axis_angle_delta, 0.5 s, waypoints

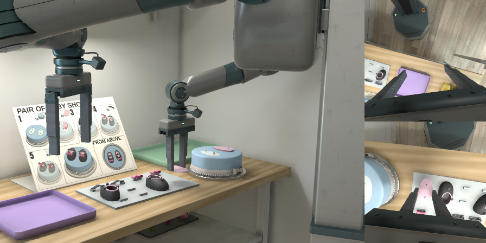R 437 -429 69, 0 -1 -100, 44 90 -1, 45. L 504 137 265, 0 0 -100, 0 100 0, 128. Base. Camera -131 1167 549, 32 -93 -19, -94 -33 2

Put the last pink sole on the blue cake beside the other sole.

right position: -1.5 -3.2 2.5; rotation: 0.01 0.00 1.00 36.0; gripper: 3.9
left position: 0.0 0.0 0.0; rotation: -0.64 -0.62 0.46 0.1
base: 0.0 0.0 0.0
